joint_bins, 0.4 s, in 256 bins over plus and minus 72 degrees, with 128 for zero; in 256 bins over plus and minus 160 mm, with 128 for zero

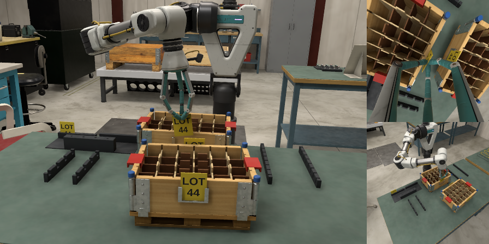R joints 73 47 -66 102 -96 96 -126, 496 -133 189, 2 14 -99, 100 -3 2, 0, tips 0 -7 199, 4 3 199, -5 3 199. Torso joints 444. Base. Camera 1520 -5 507, -94 -11 -31, -13 99 2

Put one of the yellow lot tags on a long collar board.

129 128 127 130 125 129 126 0 128 128 128 128 128 128 128 128 128 128 128 128 128
